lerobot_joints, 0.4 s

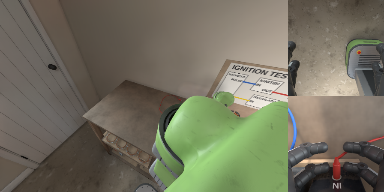R joints 96 -5 81 30 121 145 12, 30 -636 31, -2 8 -100, 97 25 0, 21, tips 18 -19 131, 18 18 130, -18 19 131, -18 -19 131. L joints 26 -22 70 61 55 -142 119, 429 365 -22, 0 0 -100, 0 -100 0, 126, tips 18 74 147, 18 -74 147, -18 -74 147, -18 74 147. Torso joints 666. Base. Head -48 42. Camera 87 -63 669, 50 -55 -67, -74 -67 0
{"right_j1.pos": 95.6, "right_j2.pos": -4.7, "right_j3.pos": 81.0, "right_j4.pos": 30.3, "right_j5.pos": 120.7, "right_j6.pos": 144.8, "right_j7.pos": 11.5, "right_grip.pos": 16, "right_thumb_x.pos": 18.4, "right_thumb_y.pos": -18.7, "right_thumb_z.pos": 130.8, "right_index_x.pos": 18.4, "right_index_y.pos": 18.0, "right_index_z.pos": 130.3, "right_middle_x.pos": -18.4, "right_middle_y.pos": 18.8, "right_middle_z.pos": 130.9, "right_ring_x.pos": -18.4, "right_ring_y.pos": -18.6, "right_ring_z.pos": 130.5, "left_j1.pos": 25.7, "left_j2.pos": -21.8, "left_j3.pos": 70.3, "left_j4.pos": 61.2, "left_j5.pos": 55.0, "left_j6.pos": -141.5, "left_j7.pos": 119.3, "left_grip.pos": 100, "left_thumb_x.pos": 18.4, "left_thumb_y.pos": 74.0, "left_thumb_z.pos": 146.6, "left_index_x.pos": 18.4, "left_index_y.pos": -74.1, "left_index_z.pos": 146.5, "left_middle_x.pos": -18.4, "left_middle_y.pos": -74.1, "left_middle_z.pos": 146.5, "left_ring_x.pos": -18.4, "left_ring_y.pos": 74.1, "left_ring_z.pos": 146.5, "t1.pos": 665.6, "forward.pos": 0.0, "left.pos": 0.0, "turn_left.pos": 0.0, "pan.pos": -48.1, "tilt.pos": 42.0}

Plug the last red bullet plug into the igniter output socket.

{"right_j1.pos": 95.9, "right_j2.pos": -6.3, "right_j3.pos": 84.6, "right_j4.pos": 29.4, "right_j5.pos": 119.0, "right_j6.pos": 146.9, "right_j7.pos": 9.5, "right_grip.pos": 18, "right_thumb_x.pos": 18.4, "right_thumb_y.pos": -20.6, "right_thumb_z.pos": 130.8, "right_index_x.pos": 18.4, "right_index_y.pos": 20.2, "right_index_z.pos": 130.3, "right_middle_x.pos": -18.4, "right_middle_y.pos": 20.5, "right_middle_z.pos": 130.9, "right_ring_x.pos": -18.4, "right_ring_y.pos": -20.5, "right_ring_z.pos": 130.5, "left_j1.pos": 25.7, "left_j2.pos": -21.8, "left_j3.pos": 70.2, "left_j4.pos": 61.2, "left_j5.pos": 55.0, "left_j6.pos": -141.5, "left_j7.pos": 119.3, "left_grip.pos": 100, "left_thumb_x.pos": 18.4, "left_thumb_y.pos": 74.0, "left_thumb_z.pos": 146.6, "left_index_x.pos": 18.4, "left_index_y.pos": -74.1, "left_index_z.pos": 146.5, "left_middle_x.pos": -18.4, "left_middle_y.pos": -74.1, "left_middle_z.pos": 146.5, "left_ring_x.pos": -18.4, "left_ring_y.pos": 74.1, "left_ring_z.pos": 146.5, "t1.pos": 665.6, "forward.pos": 0.0, "left.pos": -0.2, "turn_left.pos": 0.0, "pan.pos": -48.0, "tilt.pos": 42.0}
